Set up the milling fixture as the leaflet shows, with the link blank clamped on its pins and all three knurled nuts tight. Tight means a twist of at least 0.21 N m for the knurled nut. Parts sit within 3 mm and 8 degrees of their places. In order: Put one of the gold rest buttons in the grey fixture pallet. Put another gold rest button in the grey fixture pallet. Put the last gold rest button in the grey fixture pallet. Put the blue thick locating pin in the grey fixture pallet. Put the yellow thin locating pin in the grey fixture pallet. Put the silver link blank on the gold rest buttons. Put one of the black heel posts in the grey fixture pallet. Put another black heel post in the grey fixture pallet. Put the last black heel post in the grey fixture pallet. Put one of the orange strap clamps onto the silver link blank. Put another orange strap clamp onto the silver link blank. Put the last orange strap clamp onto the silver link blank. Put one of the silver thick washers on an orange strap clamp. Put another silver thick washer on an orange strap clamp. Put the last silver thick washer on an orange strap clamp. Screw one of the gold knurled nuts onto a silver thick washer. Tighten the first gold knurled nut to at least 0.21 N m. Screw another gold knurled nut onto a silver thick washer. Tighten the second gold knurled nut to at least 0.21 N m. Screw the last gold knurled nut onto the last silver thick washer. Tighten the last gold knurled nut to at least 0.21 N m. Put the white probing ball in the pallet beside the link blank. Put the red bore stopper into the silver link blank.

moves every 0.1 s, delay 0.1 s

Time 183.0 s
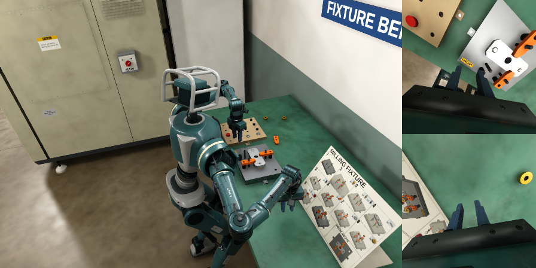C535 R572755458499600500400499495026e517711409 L531737572500600500557500418040e515691644

L540515522500484500500
L543517524500482500500
L545517525500480500500
L545517524500480500500
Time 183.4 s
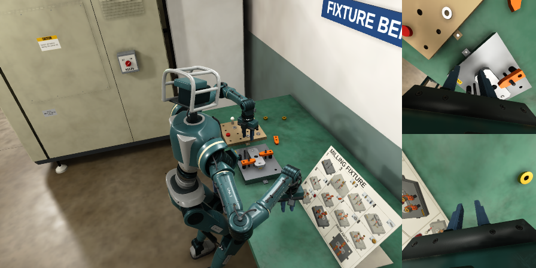C535 R572755458499600499400499495026e517711409 L547743581499600500574500433042e513696647

L544516523500481499500
L544517523501481499500
L545517524501480499500e509503492
L545516524500481499500
